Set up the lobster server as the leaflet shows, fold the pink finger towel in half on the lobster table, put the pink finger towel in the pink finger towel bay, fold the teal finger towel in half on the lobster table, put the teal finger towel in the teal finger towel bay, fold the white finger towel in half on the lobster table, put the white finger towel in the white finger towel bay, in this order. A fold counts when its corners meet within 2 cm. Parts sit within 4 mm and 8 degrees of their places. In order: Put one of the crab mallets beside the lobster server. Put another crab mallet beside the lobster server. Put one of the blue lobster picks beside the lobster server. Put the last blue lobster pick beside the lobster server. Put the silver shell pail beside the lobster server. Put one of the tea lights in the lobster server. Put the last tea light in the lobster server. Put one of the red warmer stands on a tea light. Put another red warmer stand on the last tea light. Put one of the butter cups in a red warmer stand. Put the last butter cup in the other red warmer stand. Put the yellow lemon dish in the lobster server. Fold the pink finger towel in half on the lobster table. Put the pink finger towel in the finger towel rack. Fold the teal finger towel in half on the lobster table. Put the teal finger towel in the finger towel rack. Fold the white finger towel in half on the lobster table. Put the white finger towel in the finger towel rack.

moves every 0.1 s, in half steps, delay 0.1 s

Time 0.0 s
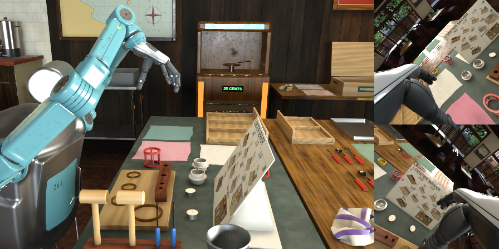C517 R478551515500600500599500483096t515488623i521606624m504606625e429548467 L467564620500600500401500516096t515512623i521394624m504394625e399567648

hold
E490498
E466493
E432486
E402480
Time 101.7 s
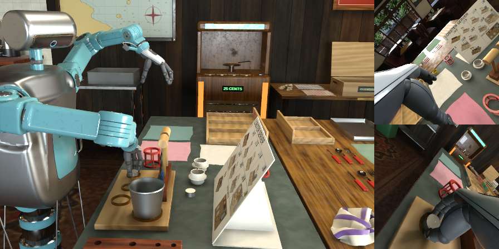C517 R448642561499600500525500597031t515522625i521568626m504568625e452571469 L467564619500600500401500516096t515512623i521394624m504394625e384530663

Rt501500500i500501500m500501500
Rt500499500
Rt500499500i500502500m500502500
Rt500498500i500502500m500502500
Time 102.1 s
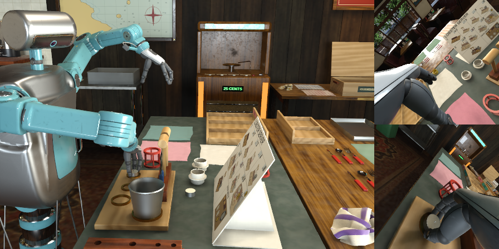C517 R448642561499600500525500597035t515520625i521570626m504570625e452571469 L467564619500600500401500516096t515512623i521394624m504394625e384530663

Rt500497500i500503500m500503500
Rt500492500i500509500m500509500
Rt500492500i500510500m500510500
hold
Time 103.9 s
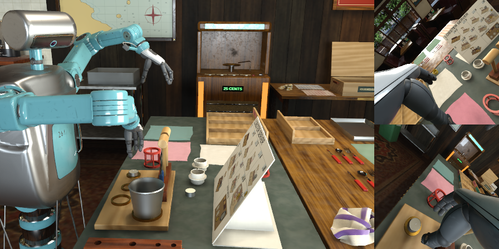C517 R451616555500600500521500598055t515511625i521581626m504581625e451551461 L467564619500600500401500516096t515512623i521394624m504394625e384530663

R519416466500492500500
R522416467500492500500
R532422465500492500500
R543428466500492500500
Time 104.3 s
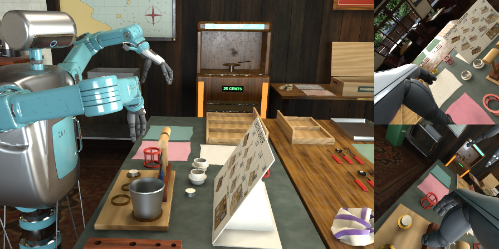C517 R457598548500600500516500599055t515511625i521581626m504581625e448544452 L467564619500600500401500516096t515512623i521394624m504394625e384530663

R559444465498490501500
R572462465498488501500
R583480469500488500500
R586490472499490498500e508518512
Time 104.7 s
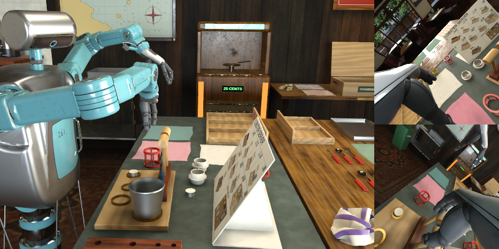C517 R471589541499600500508500600055t515511625i521581626m504581625e448547450 L467564619500600500401500516096t515512623i521394624m504394625e384530663

R587496474499490498500e510514522
R589498473499490498500e512516530
R590500474500490500500e513514540
R587506474499490498500
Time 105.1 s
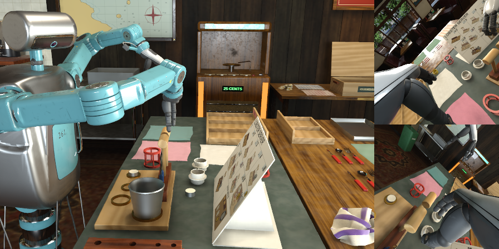C517 R490588535499600500500500600055t515511625i521581626m504581625e450550456 L467564619500600500401500516096t515512623i521394624m504394625e384530663

R575532477499490498500
R560558482499492498500
R537578489
R515588495
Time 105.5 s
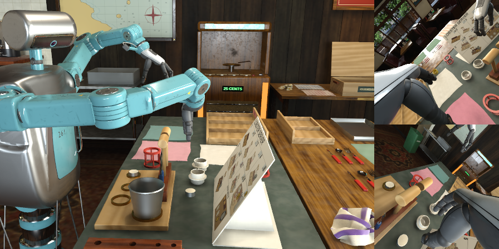C517 R503599531499600500494500600055t515511625i521581626m504581625e452557464 L467564619500600500401500516096t515512623i521394624m504394625e384530663

R503592496e503542496
R499592498
R498592501
R498590501
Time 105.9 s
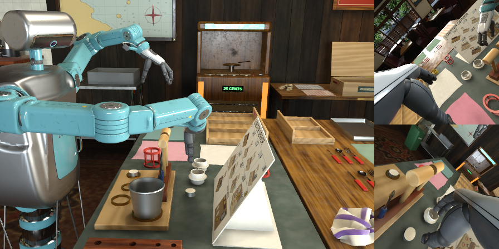C517 R503619531500600500494500600055t515511625i521581626m504581625e452567464 L467564619500600500401500516096t515512623i521394624m504394625e384530663

R500582500
R500572500
R500560500
R500550500e497520512
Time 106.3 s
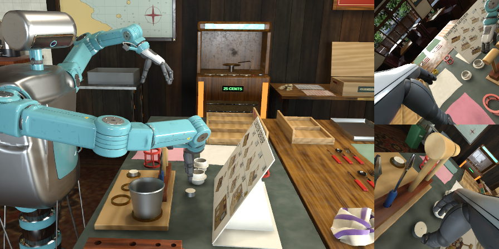C517 R503634531500600500495500600055t515511625i521581626m504581625e451576466 L467564619500600500401500516096t515512623i521394624m504394625e384530663

R500538500
R500524500
R500514500
hold
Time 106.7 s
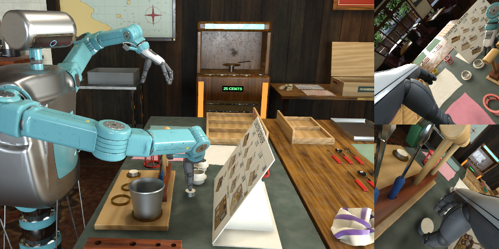C517 R503640531500600500495500600055t515511625i521581626m504581625e450579467 L467564619500600500401500516096t515512623i521394624m504394625e384530663

hold
hold
R500504500t500503500i500499500m501499500
R503510501t501507499i500496499m501498499
R503518501t500502500i500499500m500499500
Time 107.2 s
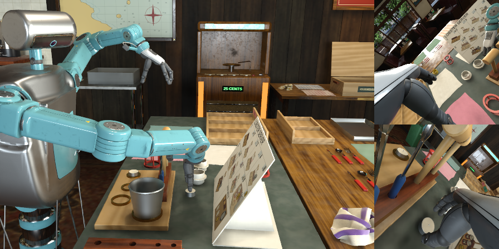C517 R503641531500600500495500600051t515514625i521580625m504581625e450579468 L467564619500600500401500516096t515512623i521394624m504394625e384530663

R501522502t500506500i500496500m500497500
R503524501t500498500i500501500m500499500
R503522501i500501500
R501518502i500501500
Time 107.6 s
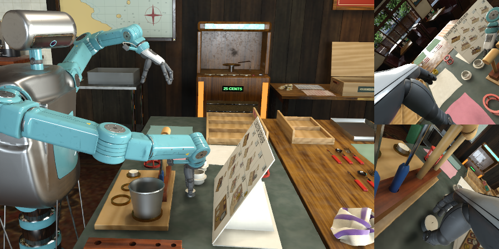C517 R503646531500600500495500600048t515515624i521579625m504579625e450582471 L467564619500600500401500516096t515512623i521394624m504394625e384530663

R502514499t500499500
R502508499
hold
hold
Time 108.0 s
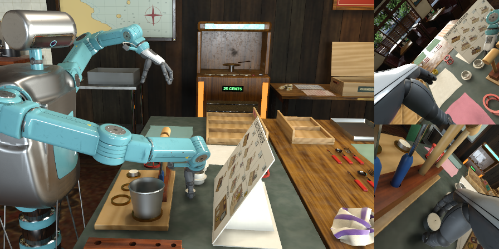C517 R504648531500600500495500600049t515514624i521579625m504579625e449583472 L467564619500600500401500516096t515512623i521394624m504394625e384530663

hold
Rt500505500i500495500m500496500
hold
Rt500505500i500495500m500496500
Rt500504500i500495500m500496500
Rt500504500i500495500m500496500
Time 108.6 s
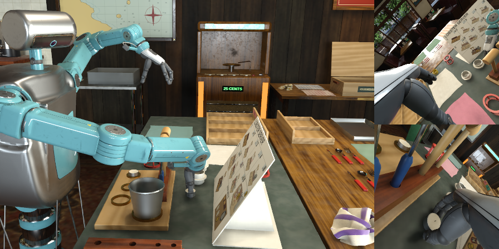C517 R504648531500600500495500600040t515519624i521574625m504575625e450583472 L467564619500600500401500516096t515512623i521394624m504394625e384530663

Rt500504500i500495500m500496500
Rt500504500i500495500m500496500
Rt500499500i500500499m500496501
Rm500496501
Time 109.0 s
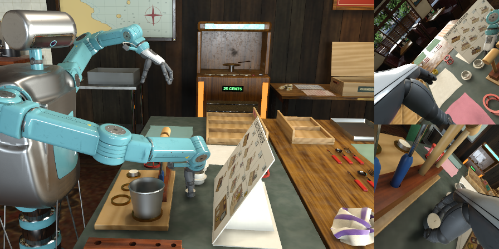C517 R504648531500600500495500600033t515521625i521570626m504570625e450583472 L467564619500600500401500516096t515512623i521394624m504394625e384530663

Rt500505499i500496499m500501500
Rt500511498i500493499m500500499
Rt500510499i500494500
Rt501509498i500494499m500498499
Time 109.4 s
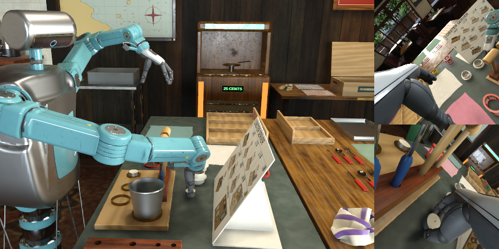C517 R504648531500600500495500600032t515522624i521569625m504570625e450583472 L467564619500600500401500516096t515512623i521394624m504394625e384530663

R500498500t501509498i499493499
R500488500
R500474500t502510498
R500456500i500492498m500497499
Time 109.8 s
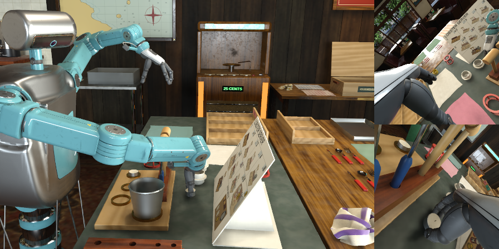C517 R504646531500600500495500600032t515523624i521569626m504570625e450582471 L467564619500600500401500516096t515512623i521394624m504394625e384530663

R500440500
R501424502e510456480
R502412499e509448482
R500406500t501511498e509448487
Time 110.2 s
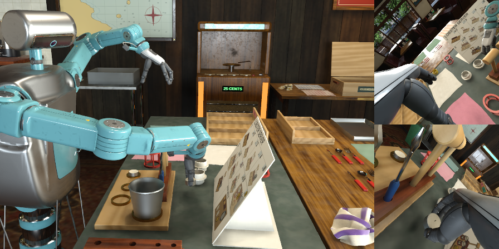C517 R504632531501600500495500600031t515522624i522569625m504569625e452573466 L467564619500600500401500516096t515512623i521394624m504394625e384530663

R498404501i499492498e506450488
R498406501e506452495
R501406497i499491498e503452496
R501408497e500452500
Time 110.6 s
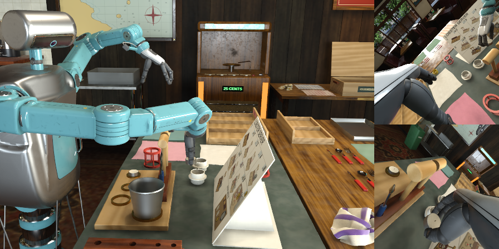C517 R504612531500600500495500600031t515523624i521569625m504569625e452563464 L467564619500600500401500516096t515512623i521394624m504394625e384530663

R497408499t501512498e499452503
R484412503e497454495
R468420502e494458478
R442444499e492468455
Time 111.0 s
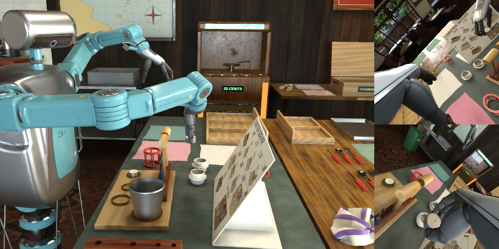C517 R501593531500600500495500600031t515523624i521569625m504569625e452553462 L467564619500600500401500516096t515512623i521394624m504394625e384530663

R421468498e485482436
R410490497e480488432
R407498496
R405504497
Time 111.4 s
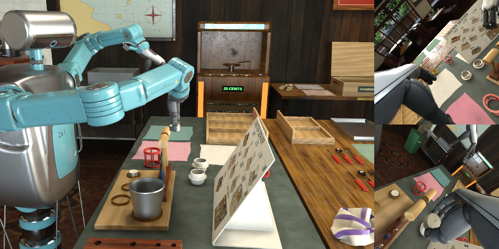C517 R485587531501600500495501600031t515523624i521569625m504569625e448549449 L467564619500600500401500516096t515512623i521394624m504394625e384530663

R407504496
R408510498
R411520499e483496464
R419540503e487502473
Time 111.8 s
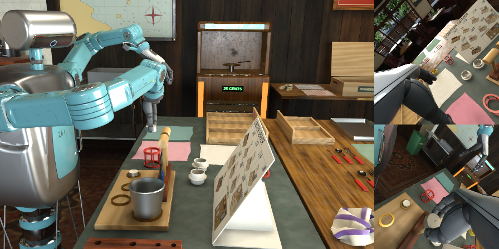C517 R465588530501600500495500600031t515523624i521569625m504569625e444548439 L467564619500600500401500516096t515512623i521394624m504394625e384530663

R434558505e494516483
R454574507499498503500e501526493
R470586508e506532504
R480588510501500502500
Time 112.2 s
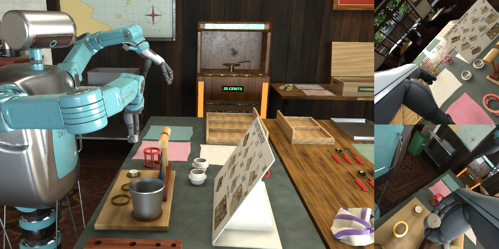C517 R452602531500600499494501600031t515523624i521569625m504569625e443553438 L467564619500600500401500516096t515512623i521394624m504394625e384530663

R482588509
R484592508
R488590508
R492582506
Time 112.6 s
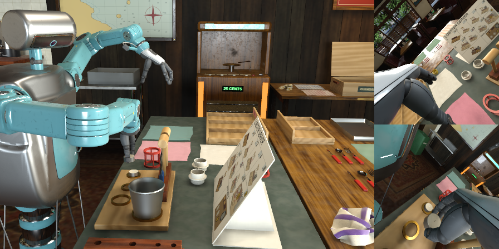C517 R449621533499600500494500600031t515523624i521569625m504569625e445563440 L467564619500600500401500516096t515512623i521394624m504394625e384530663

R493572503e503534510
R494560501
R500548500
R500538500
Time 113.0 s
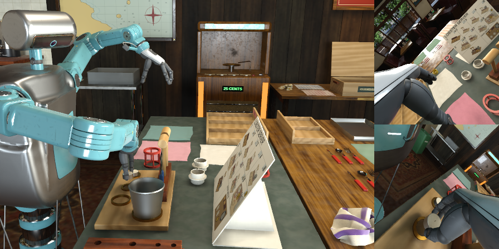C517 R447636534499600500494500600031t515523624i521569625m504569625e445570441 L467564619500600500401500516096t515512623i521394624m504394625e384530663

R499528498
R500514500
R500504500
hold
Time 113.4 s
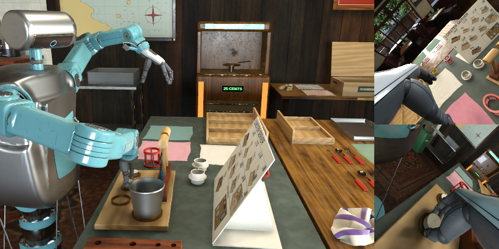C517 R447640534499600500494500600031t515523624i521569625m504569625e445573442 L467564619500600500401500516096t515512623i521394624m504394625e384530663

hold
R500500500t500512498i500490498
R501502502
R501504502
R501504502
